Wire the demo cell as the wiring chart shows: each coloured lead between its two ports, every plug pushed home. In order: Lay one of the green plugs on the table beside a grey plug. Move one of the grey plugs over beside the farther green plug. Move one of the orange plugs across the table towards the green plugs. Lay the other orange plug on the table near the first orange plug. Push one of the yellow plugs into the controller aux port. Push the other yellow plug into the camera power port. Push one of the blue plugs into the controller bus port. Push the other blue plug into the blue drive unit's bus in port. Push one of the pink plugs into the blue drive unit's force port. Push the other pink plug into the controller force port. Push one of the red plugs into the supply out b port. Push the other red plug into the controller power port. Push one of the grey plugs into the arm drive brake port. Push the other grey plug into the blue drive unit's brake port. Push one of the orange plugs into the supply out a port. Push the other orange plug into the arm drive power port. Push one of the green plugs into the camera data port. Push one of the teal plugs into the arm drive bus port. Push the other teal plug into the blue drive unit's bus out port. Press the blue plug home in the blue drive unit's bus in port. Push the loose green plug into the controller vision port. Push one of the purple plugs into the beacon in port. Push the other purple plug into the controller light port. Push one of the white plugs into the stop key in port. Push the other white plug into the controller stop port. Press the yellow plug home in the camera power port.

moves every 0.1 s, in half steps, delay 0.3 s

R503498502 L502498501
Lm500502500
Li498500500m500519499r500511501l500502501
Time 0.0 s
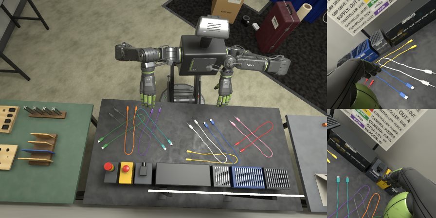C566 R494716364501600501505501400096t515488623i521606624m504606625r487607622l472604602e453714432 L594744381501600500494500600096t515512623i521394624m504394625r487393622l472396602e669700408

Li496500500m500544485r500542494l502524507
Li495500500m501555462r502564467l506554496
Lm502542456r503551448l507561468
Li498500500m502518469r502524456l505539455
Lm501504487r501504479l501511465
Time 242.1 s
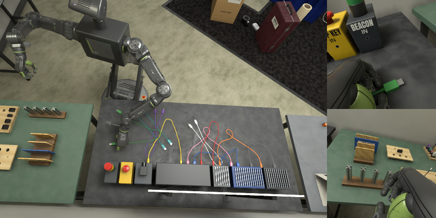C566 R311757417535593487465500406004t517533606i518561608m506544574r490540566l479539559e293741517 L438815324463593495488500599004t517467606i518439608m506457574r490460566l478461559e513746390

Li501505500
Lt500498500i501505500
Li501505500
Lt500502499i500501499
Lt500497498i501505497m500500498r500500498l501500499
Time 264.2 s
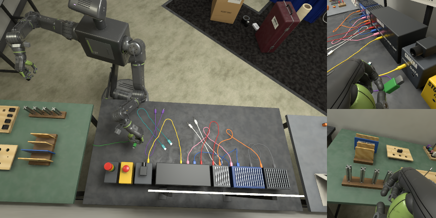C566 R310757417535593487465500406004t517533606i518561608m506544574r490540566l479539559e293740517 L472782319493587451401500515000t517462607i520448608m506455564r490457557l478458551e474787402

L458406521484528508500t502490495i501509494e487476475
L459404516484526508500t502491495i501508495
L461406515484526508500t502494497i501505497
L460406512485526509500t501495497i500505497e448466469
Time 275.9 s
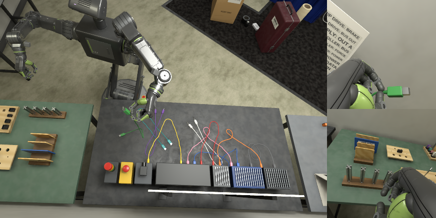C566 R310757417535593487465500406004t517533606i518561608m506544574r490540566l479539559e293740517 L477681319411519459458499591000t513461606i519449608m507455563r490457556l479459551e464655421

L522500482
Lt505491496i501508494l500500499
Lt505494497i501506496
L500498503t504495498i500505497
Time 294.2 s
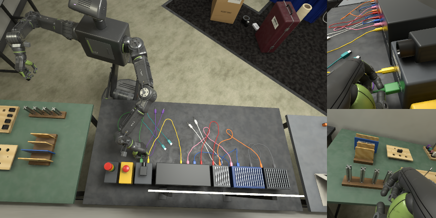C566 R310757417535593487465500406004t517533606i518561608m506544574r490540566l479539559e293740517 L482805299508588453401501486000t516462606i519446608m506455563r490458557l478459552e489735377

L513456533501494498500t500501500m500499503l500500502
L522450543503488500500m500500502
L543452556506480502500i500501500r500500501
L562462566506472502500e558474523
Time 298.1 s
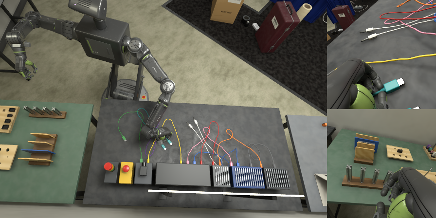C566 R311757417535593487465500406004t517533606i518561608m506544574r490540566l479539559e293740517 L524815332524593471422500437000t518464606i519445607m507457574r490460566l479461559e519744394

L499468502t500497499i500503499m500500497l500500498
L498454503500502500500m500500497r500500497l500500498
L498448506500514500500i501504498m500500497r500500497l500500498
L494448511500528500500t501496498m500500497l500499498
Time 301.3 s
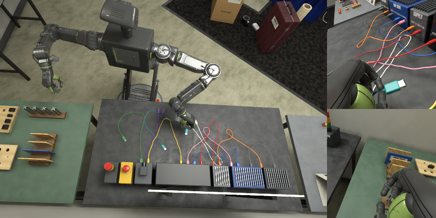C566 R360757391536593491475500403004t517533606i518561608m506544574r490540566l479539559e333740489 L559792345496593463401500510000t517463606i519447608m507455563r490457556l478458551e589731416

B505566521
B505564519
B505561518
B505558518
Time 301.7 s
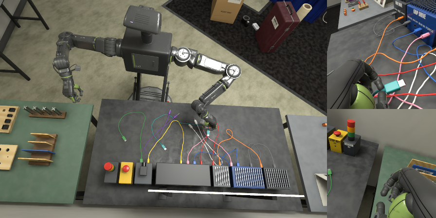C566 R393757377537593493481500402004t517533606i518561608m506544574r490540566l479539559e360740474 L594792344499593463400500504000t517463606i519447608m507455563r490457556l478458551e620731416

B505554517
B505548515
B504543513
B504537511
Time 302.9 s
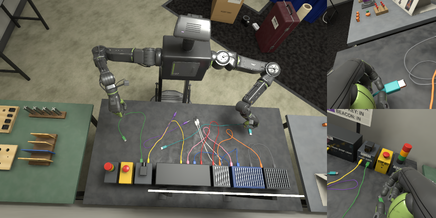C566 R456757358537593497492500400004t517533606i518561608m506544574r490540566l479539559e412740449 L660792348503593463400500492000t517463606i519447608m507455563r490457556l478458551e677731422

hold
L523500480
L546498457
L564498438
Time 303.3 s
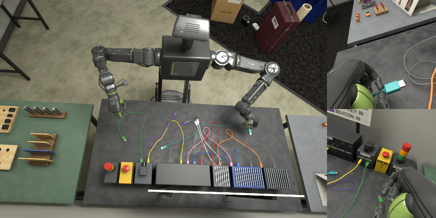C566 R455757358537593497492500400004t517533606i518561608m506544574r490540566l479539559e412740449 L659792347503593463400500492000t517463606i519447608m507455563r490457556l478458551e677731422

L572498427t501494497i501505497
L579502422t501493497i501506497
L578508419t501492496i501507496
L572516417t501491496i501508495
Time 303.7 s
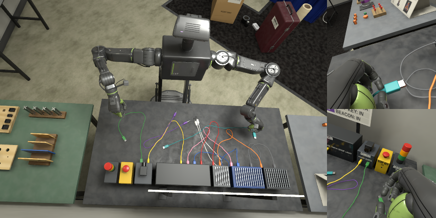C566 R456757358537593497492500400004t517533606i518561608m506544574r490540566l479539559e412740449 L668792340503593463400500492000t517463606i519447608m507455563r490457556l478458551e676731420

L560526420t501491495i501509494
L539536434t501490495
L518538451e475514450
L505524474i497507495
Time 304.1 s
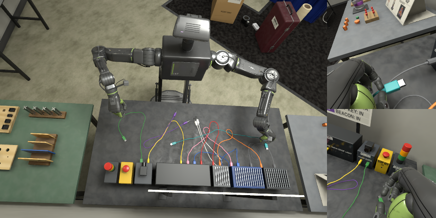C566 R456757358537593497492500400004t517533606i518561608m506544574r490540566l479539559e412740449 L684795322502593463400500492000t518463606i519447608m507455563r490457556l478458551e674734410

L501506493
Lt502493496i495506496
Lt502496498i495503498
hold
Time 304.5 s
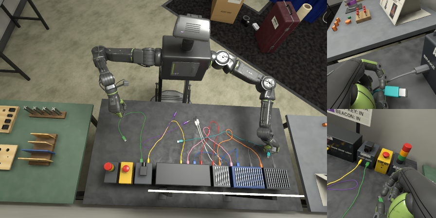C566 R456757357537593497492500400004t517533606i518561608m506544574r490540566l479539559e412740449 L690802310503593463400500493000t516461606i525449607m507455563r490457556l478458551e669737400

hold
hold
L499498502
hold
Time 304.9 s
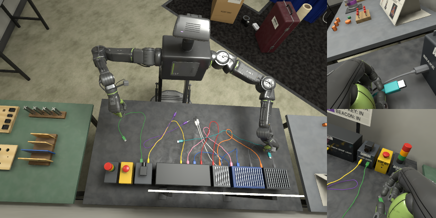C566 R456757358537593497492500400004t517533606i518561608m506544574r490540566l479539559e412740449 L690802311503593463400500492000t516462606i519447608m507455563r490457556l478458551e669737400

hold
L490500477512496501500
L478502453525492504500
L471504442528492506500
L475504448528492506500i501506497
L482500461519494502500i501505497
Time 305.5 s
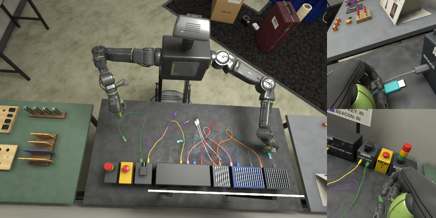C566 R456757358537593497492500400004t517533606i518561608m506544574r490540566l479539559e412740449 L690802309503594466400500491000t516462606i519447608m507455563r490457556l478458551e667738397

L492498478t502494497i501506497
L501496486
L502496484t502495498i500504498
L500498487
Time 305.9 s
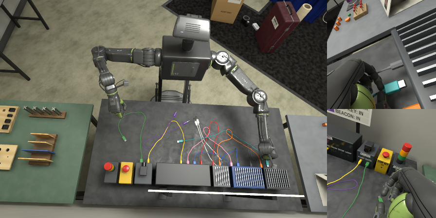C566 R456757357537593497492500400004t517533606i518561608m506544574r490540566l479539559e412740449 L684804298500599485401498485000t516462606i520448608m507455563r490457556l478458551e651740377

Li500506497
Lt503493497i501507496
Lt503492496i501508495
Lt503491495i501509494
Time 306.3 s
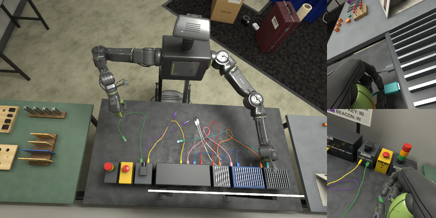C566 R456757358537593497492500400004t517533606i518561608m506544574r490540566l479539559e412740449 L685804296501599485401499485000t516462606i520447608m507455563r490457556l478458551e646741374

L498498503491504498500t503490495i501510494
L498496516480508497500
L501494528474512498500
L506492538472512496500
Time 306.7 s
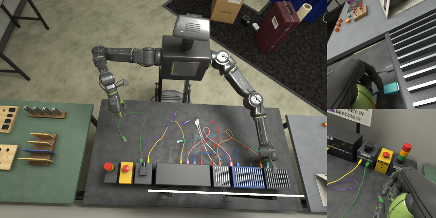C566 R456757358537593497492500400004t517533606i518561608m506544574r490540566l479539559e412740449 L685804296501599485401499485000t515462606i520447608m507455563r490457556l478458551e646741373

L505490532475510496500
L501494518
L499496504496502502500t503493496i501507496
Lt503495498i501505498
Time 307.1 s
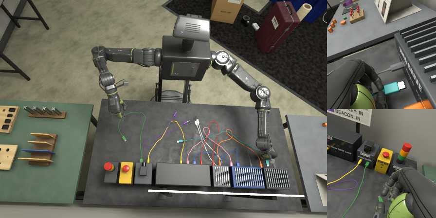C566 R456757357537593497492500400004t517533606i518561608m506544574r490540566l479539559e412740449 L685803300503595468400500492000t515462607i519448608m507455563r490457556l478458551e661740388

hold
hold
Lt502494497i501505497
L499498504
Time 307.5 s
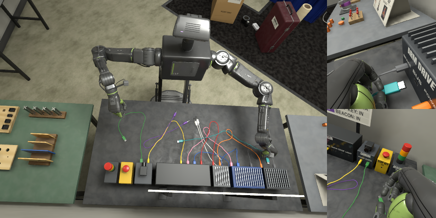C566 R456757357537593497492500400004t517533606i518561608m506544574r490540566l479539559e412740449 L685802302502593462400500495000t515462607i519448608m507455563r490457556l478458551e664740393

L499498504
hold
hold
L502500494513496500500e482492471
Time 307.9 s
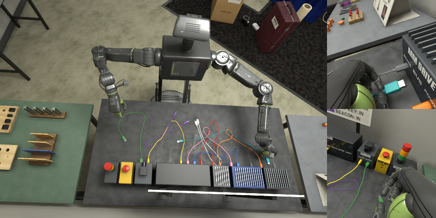C566 R456757357537593497492500400004t517533606i518561608m506544574r490540566l479539559e412740449 L685802302502593462400500495000t516463607i519448608m507455563r490457556l478458551e664740393

L501502486526494500500
L496500479530494501500
L496504482529494502500
L497500485517496501500
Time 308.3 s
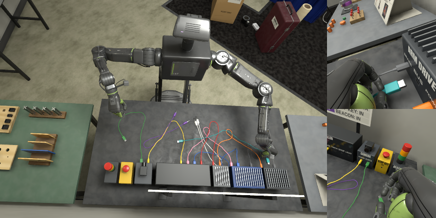C566 R456757358537593497492500400004t517533606i518561608m506544574r490540566l479539559e412740449 L686803302502594466400500494000t516463607i519448608m507455563r490457556l478458551e663739391

L500498487
L501496486r500500501
L499498484
L500498490
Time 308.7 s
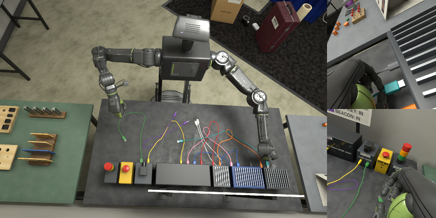C566 R456757357537593497492500400004t517533606i518561608m506544574r490540566l479539559e412740449 L685804298502599485401501490000t516463607i519448608m507455563r490457556l478458551e652740378

hold
Lt502492496i501506496r500500499
Li501507496
L497498498t503490495i502508495
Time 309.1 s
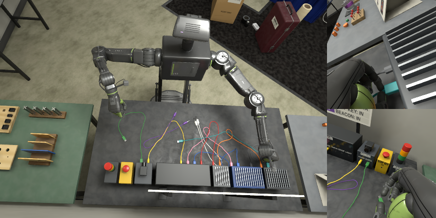C566 R456757357537593497492500400004t517533606i518561608m506544574r490540566l479539559e412740449 L686803295503599485401501489000t516463607i519448608m507455563r490457557l478458551e647740374

L495498491494496501500
L494498485492492501500
L494498485484494501500t502491495
L494496485479498501500
L494496488476500502500t503492496
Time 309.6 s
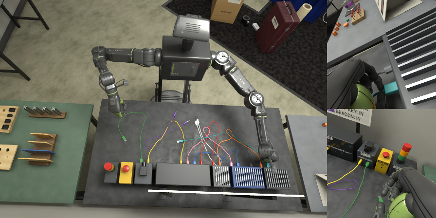C566 R456757357537593497492500400004t517533606i518561608m506544574r490540566l479539559e412740449 L686803295503599483401501488000t516462607i520448608m507455563r490457556l478458551e647741374

L493496489479500501500i500508495
L491494488486502502500
hold
hold
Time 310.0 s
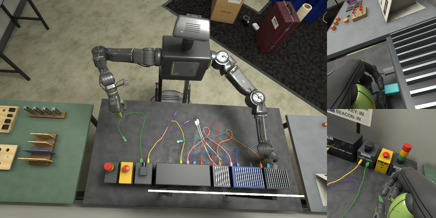C566 R456757358537593497492500400004t517533606i518561608m506544574r490540566l479539559e412740449 L686804294503596472401499484000t515462607i521447609m507455563r490457556l478458551e651741377

L488494486497502500500
hold
hold
L489494494
L489494501t502493496
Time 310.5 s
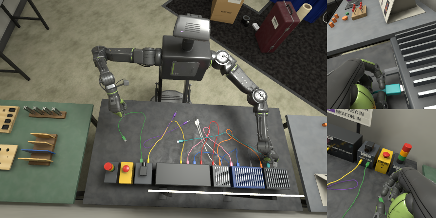C566 R456757358537593497492500400004t517533606i518561608m506544574r490540566l479539559e412740449 L686804294503594467401498483000t516462607i523447609m507455563r490457556l478458551e653741380

L487494490i497508495
L484492478
L483492476
L485496483
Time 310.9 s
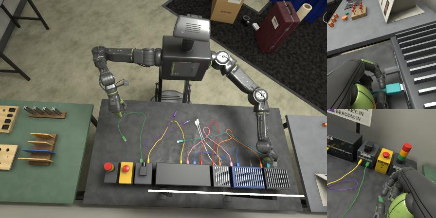C566 R456757357537593497492500400004t517533606i518561608m506544574r490540566l479539559e412740449 L686804294503594466401498484000t516462607i523447609m507455563r490457556l478458551e654741381

L487500485
L493502487
L495502486
L499498489
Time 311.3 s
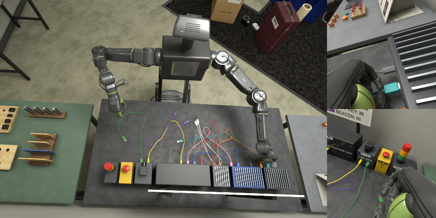C566 R456757358537593497492500400004t517533606i518561608m506544574r490540566l479539559e412740449 L684803293503594466401498484000t515462607i519447609m507455563r490457556l478458551e652741379

L500494490
hold
L495494491
L491496493
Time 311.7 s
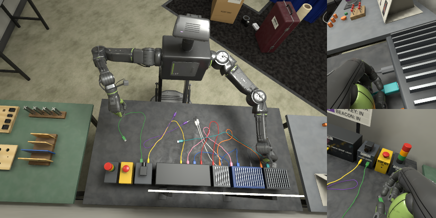C566 R456757358537593497492500400004t517533606i518561608m506544574r490540566l479539559e412740449 L685804292503594466401498484000t514462607i519447609m507455563r490457556l478458551e652742379

hold
hold
L492496491
hold
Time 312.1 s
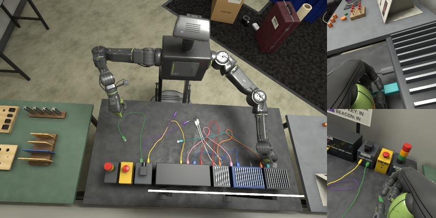C566 R456757358537593497492500400004t517533606i518561608m506544574r490540566l479539559e412740449 L685803292503594466401498484000t514462607i519447609m507455563r490457556l478458551e652742379

hold
L497498500
L502498507t504496497i501504497m500500502r500501502l500500501
L501498508t503501499i500497498m500500504r500504504l501502505
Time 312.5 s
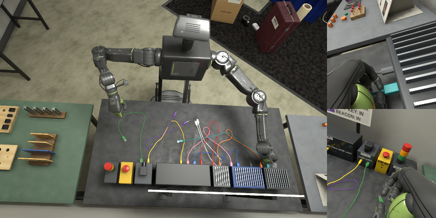C566 R456757358537593497492500400004t517533606i518561608m506544574r490540566l479539559e412740449 L685803292503594466401498484000t514462607i519447609m507455563r490457556l478458551e652742379

L500496510t502504499i499492499m499501510r500502508
L499480517t502505500i499492500r500501507l501502506
L498462526500502500500m500500505
L480448535500510500500m500500502r500500502e542470543
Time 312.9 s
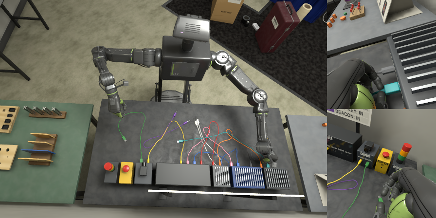C566 R456757357537593497492500400004t517533606i518561608m506544574r490540566l479539559e412740449 L685804293503594466401497485000t517463606i519445607m507456566r490460559l479460554e654741380

L457444545500520500500m500500502r500500501l500500502e550468556
L425452548498530499500r500500501l500500501e548472562
L396468549498538499500m500500501e536482551
L377482544500544500500i500501500e525490540
